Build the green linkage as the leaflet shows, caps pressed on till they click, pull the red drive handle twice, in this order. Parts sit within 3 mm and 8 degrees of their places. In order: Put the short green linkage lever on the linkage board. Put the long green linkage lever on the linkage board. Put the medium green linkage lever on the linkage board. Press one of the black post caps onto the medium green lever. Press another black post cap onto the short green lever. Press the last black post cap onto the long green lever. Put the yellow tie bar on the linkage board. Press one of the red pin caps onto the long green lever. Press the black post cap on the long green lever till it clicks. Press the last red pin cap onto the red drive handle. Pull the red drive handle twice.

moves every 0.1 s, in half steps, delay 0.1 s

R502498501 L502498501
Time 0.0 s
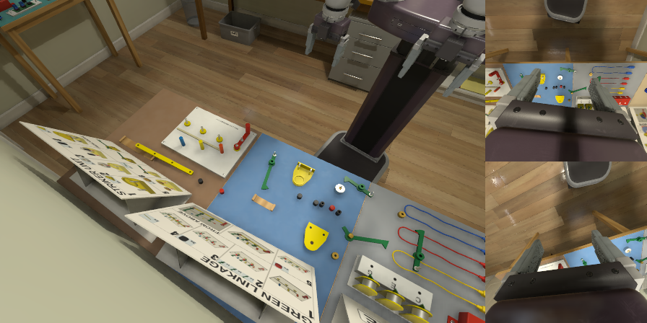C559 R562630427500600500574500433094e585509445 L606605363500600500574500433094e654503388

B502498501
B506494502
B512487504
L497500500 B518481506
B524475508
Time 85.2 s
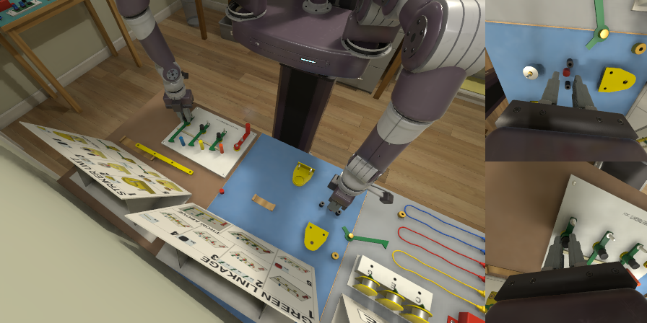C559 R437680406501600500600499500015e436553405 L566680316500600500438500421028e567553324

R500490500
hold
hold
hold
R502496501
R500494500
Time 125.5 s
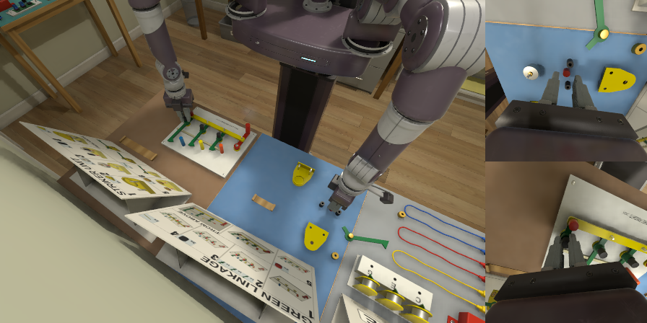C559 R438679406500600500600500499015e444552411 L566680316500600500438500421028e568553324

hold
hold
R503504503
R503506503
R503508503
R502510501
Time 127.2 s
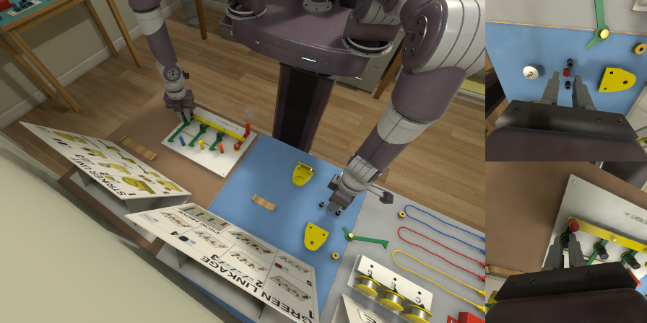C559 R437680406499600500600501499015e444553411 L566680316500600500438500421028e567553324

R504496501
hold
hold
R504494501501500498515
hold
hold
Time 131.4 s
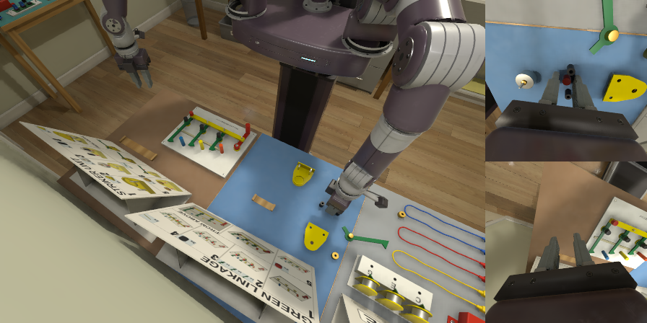C559 R405649421500600500600500499030e441533431 L566688316500600500438500421028e568561325

hold
hold
L502500501
hold
L502498501500500500472
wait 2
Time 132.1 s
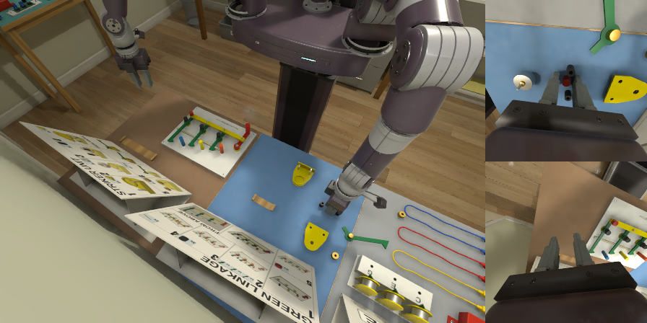C559 R405649421500600500600500499030e441533431 L566689316500600500438500421026e568562325

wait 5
L503500500
hold
hold
hold
R507500498
R514502496
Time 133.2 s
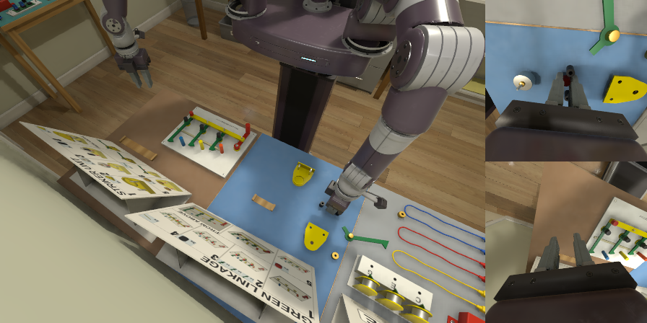C559 R405650421500600500600500499030e441533431 L566689316500600500438500421015e568562325

R526502491
R538504485
R550508477
R563514472
R568518468
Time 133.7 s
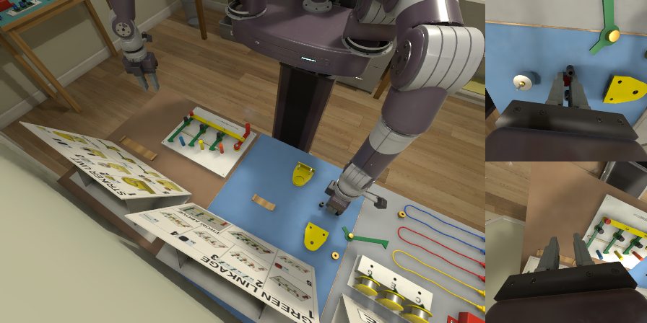C559 R413651417500600501600500499030e444532428 L566689316500600499438500421015e568562325

R572526469
R568536471
R564542473
R552550478
R538556485
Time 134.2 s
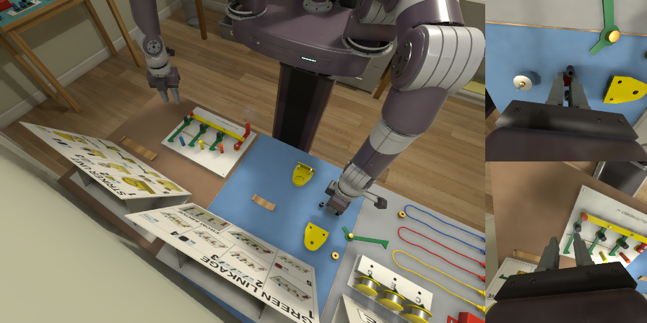C559 R431660408500600501600500499030e449536419 L566689316500600500438500421015e568562325

R525552492
R513542497
R507528501
R503516503
R503506503
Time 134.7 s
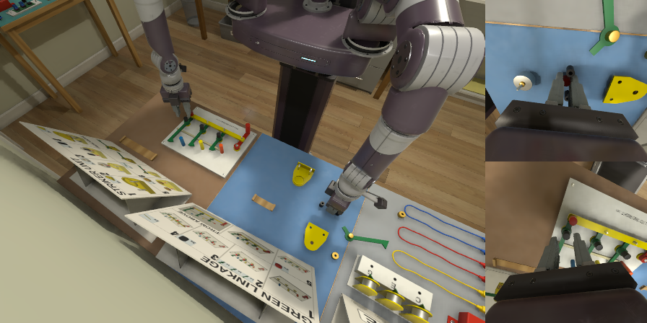C559 R437673406500600501600500499030e448547413 L566689316500600500438500421015e568562325

hold
hold
hold
R500500500
R500504500
R499506502500498500500
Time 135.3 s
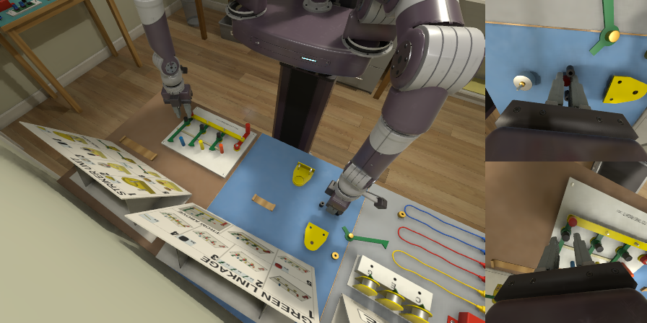C559 R437674406500600500600500499030e447548413 L566689316500600500438500421015e568562325

R500510503
R502514501
R500516500e500518500
R502514501
R503510503
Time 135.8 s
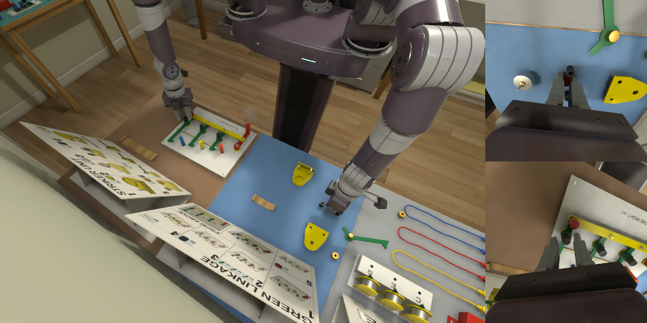C559 R437678406500600501600500500030e447551413 L566689316500600500438500421015e568562325

R502506501
R502504501
hold
hold
hold
R502498501497500500470
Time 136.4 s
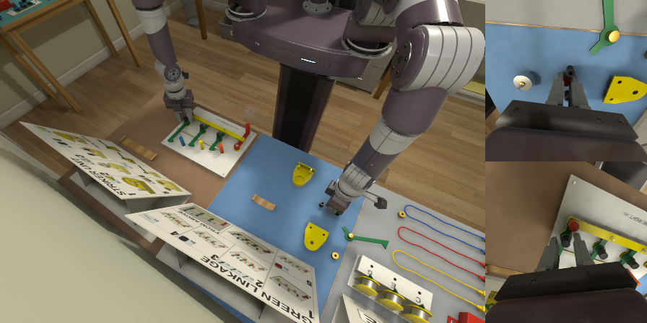C559 R438680406500600501600500500030e447553412 L566689316500600500438500421015e568562325

hold
hold
hold
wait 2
R502498501
hold
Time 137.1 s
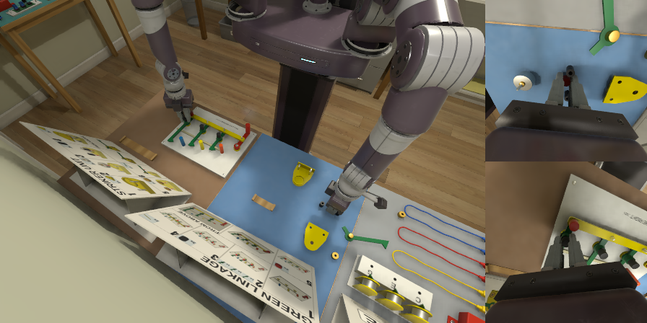C559 R437679406500600500600500500015e446553412 L566689316500600500438500421015e568562325

R502496501500500500500
hold
hold
hold
R499498502
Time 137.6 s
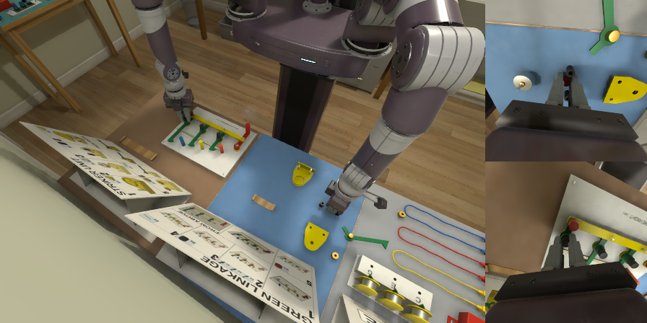C559 R438679406500600500600500500015e446553412 L566689316500600500438500421015e568562325

R499494502
R500490500
R502486501
R502486501
R500488500
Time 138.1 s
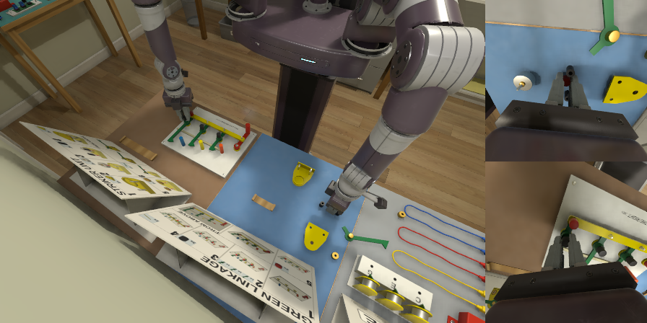C559 R437677406500600500600500500015e447551413 L566689316500600500438500421015e568562325

hold
hold
hold
R502500504
hold
R503502503
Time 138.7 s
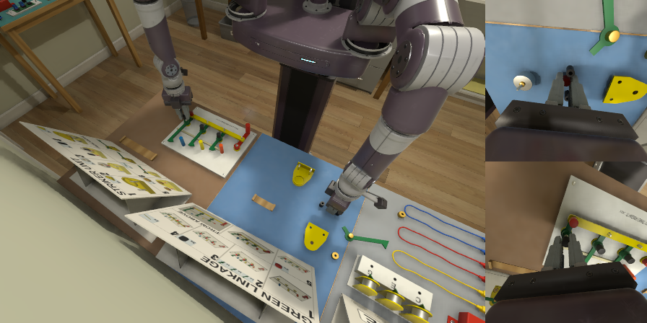C559 R437676406500600500600500500015e447550413 L566689316500600500438500421015e568562325

R502502501
R502504501
R502506501
R502506501
R500504503
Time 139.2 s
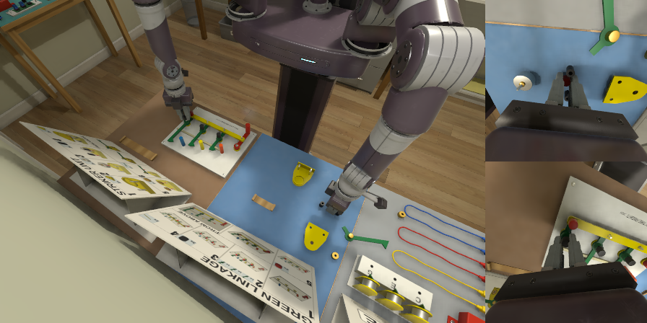C559 R438677406500600500600500500015e447551413 L566689316500600500438500421015e568562325

R500504503
R502506501
R502506501
R502504501
hold
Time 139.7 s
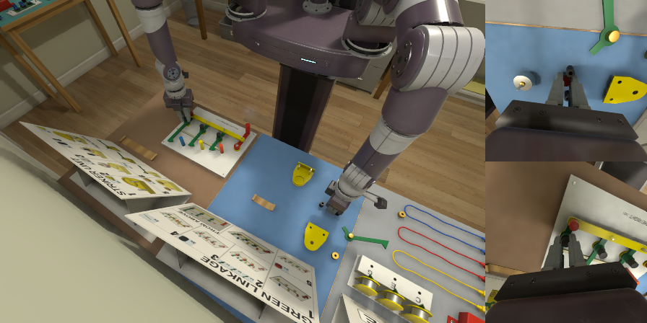C559 R438679406500600500600500500015e446553412 L566689316500600500438500421015e568562325

hold
R502506501
R502508501
R502508501
R502510501
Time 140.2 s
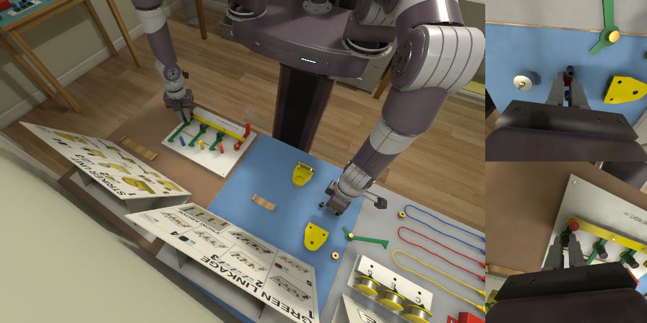C559 R437679406500600500600500500015e446553412 L566689316500600499438500421015e568562325

R503512503
R502514504
hold
hold
hold
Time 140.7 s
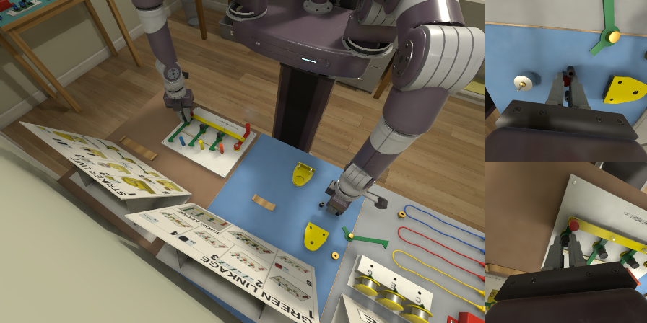C559 R437679406500600500600500500015e446553412 L567689316500600500438500421015e568562325

R503510503
R503506503
R503504503
R503502503
R503500503
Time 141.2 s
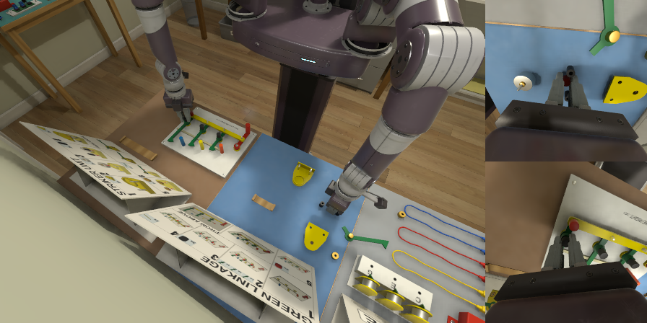C559 R437679406500600500600500500015e446553412 L566689316500600500438500421015e568562325

R503498503
hold
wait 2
R502500504
hold
hold
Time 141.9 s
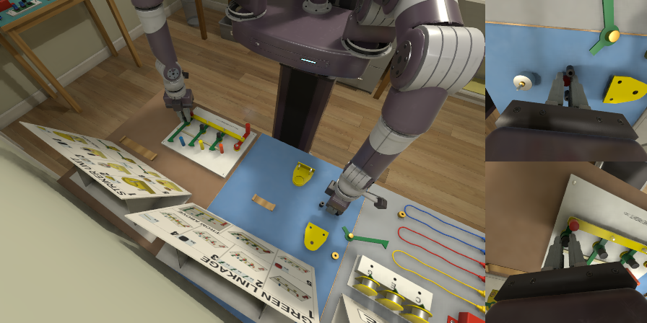C559 R437679406500600500600500500015e446553412 L566689316500600500438500421015e568562325

R502500504501500498515
hold
hold
hold
hold
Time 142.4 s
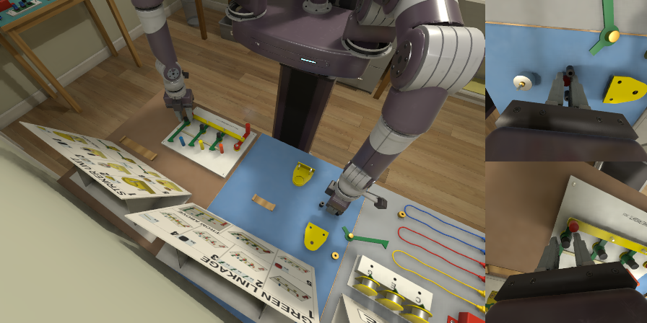C559 R438679406500600500600500500030e446553412 L566689316500600500438500421015e568562325

hold
R500494500 L502492501
R501486498 L502484501
R500472500e521480512 L500468503
R499458502 L499454504
R499444504 L490440512
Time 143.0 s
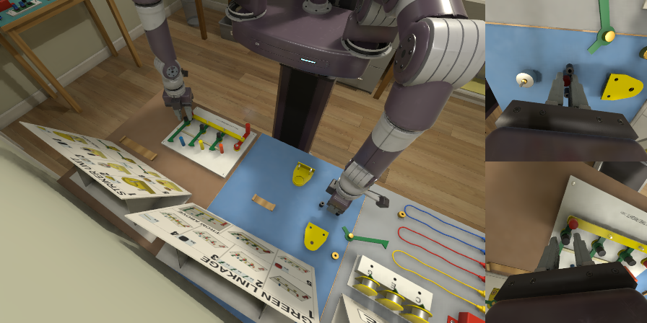C559 R437675406500600500600500500030e450548415 L566683315500600499438499421015e568555326

R495432506 L481434520502498501500
R484428510 L473444527502490501500
R472430515 L466458531500478500500
R455442523 L464468537500472500500
R439456530 L463474542502468501500
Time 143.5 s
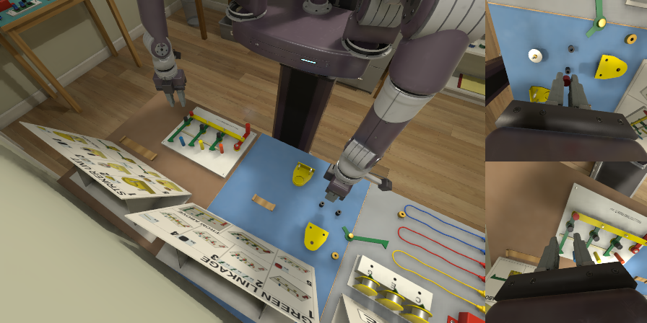C559 R434658408500600500600500500030e453535420 L560670320500600499445499416015e563543330

R429468535 L457480542502466501500
R428478536 L452484546503464500500
R431486536500500500500 L448486550502464501500
R436492530 L442490554500466500500
R448494525 L439492558500466500500
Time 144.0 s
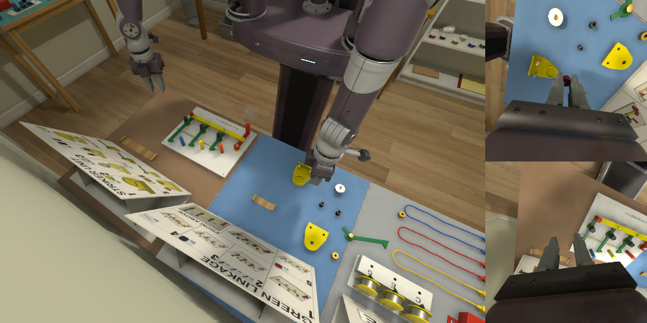C559 R414650417501600499600499500030e446533430 L545663332500600499478500402015e549537343

R459496521 L436494564502466501500
R473498514 L436498567502466501500
R485498508 L435502568500466503500
R493498505 L435504568500466503500
L435506568500466500500
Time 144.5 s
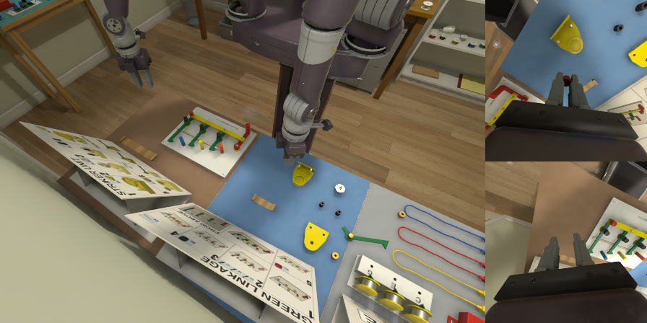C559 R405650421501600500600499500030e442535432 L528662347500600500507500400015e536535355

R503498500 L432508566500466500500
L428508562500466500500
L429510560500466500500
L433512561500466500500
L437516560499466502500
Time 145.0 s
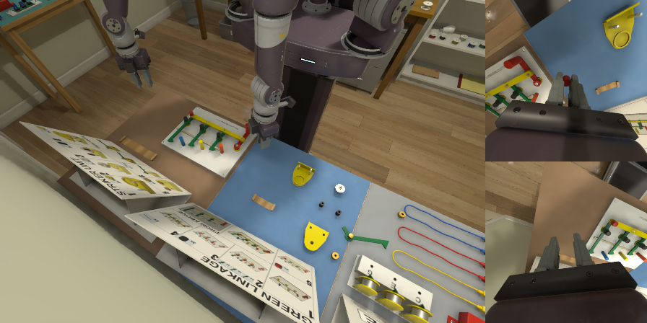C559 R405650421500600500600500500030e442535432 L510665365500600500539500408015e518538369

L441518555499466502500
L450520544500468500500
L461524535500472500500
L472528531499482502500
L484530526
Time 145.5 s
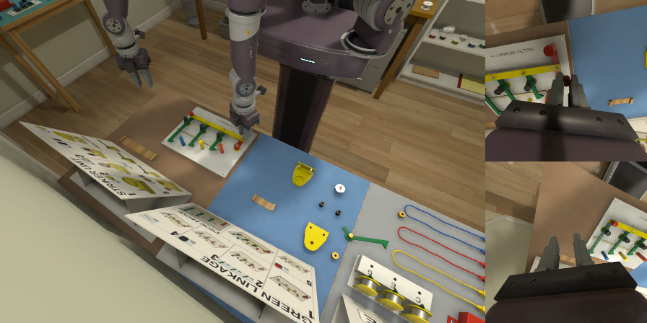C559 R405650421500600500600500500030e442535432 L495671379501600500566500425015e507546383

L494524516
L501516508
hold
L502502501
hold
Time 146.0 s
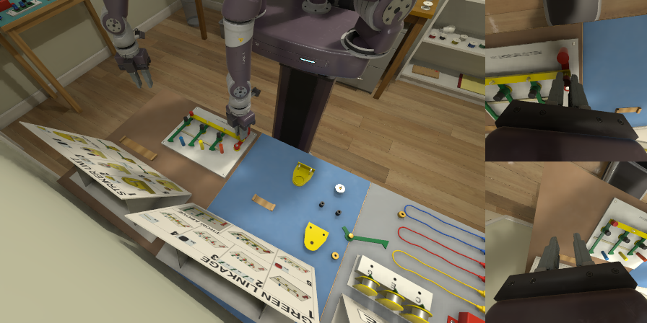C559 R405650421500600500600500500030e442535432 L493676382500600500567500426015e505550385

hold
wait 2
L503498500
R506496499 L504498498
hold
hold
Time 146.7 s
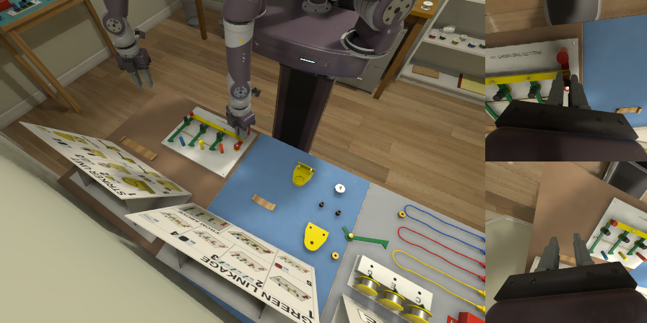C559 R405650421500600500600500500030e443534432 L493676382500600500567500426015e505550384

hold
L503498503
L503500505
hold
L503502503
L503504500
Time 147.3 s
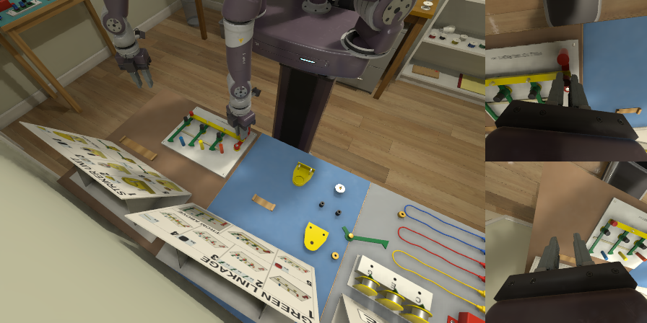C559 R405650421500600500600500500030e443534432 L493677383500600500567500426015e505551385

L503506500
L503504500
L502504501
L503506503
L503506503
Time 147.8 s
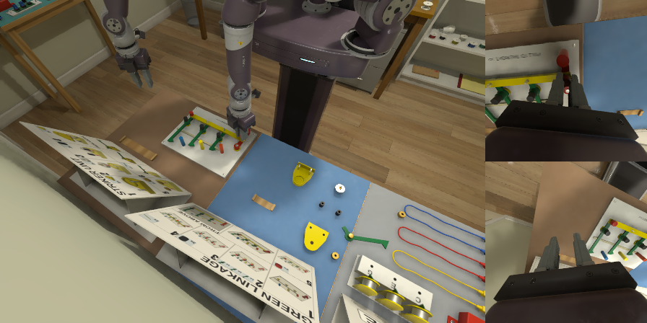C559 R405650421500600500600500500030e443534432 L493679383500600500567500426015e505552385

L504504501
R502498501 L504504501
hold
hold
hold
L503502500
